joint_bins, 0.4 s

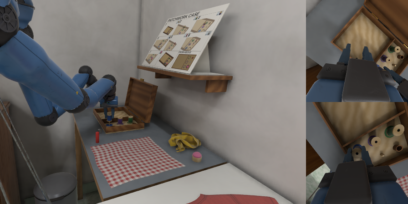R joints -53 47 54 6 -82 -17, 474 342 66, 12 32 -94, 94 -34 0, 28. L joints 38 10 123 4 -98 -5, 472 495 123, 50 28 -82, 50 -86 0, 39. Torso joints 585. Base. Camera 185 -682 420, 47 85 -24, 88 -47 6

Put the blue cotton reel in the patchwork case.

128 127 124 128 133 127 1 128 128 128 128 128 128 107 128 128 128 128
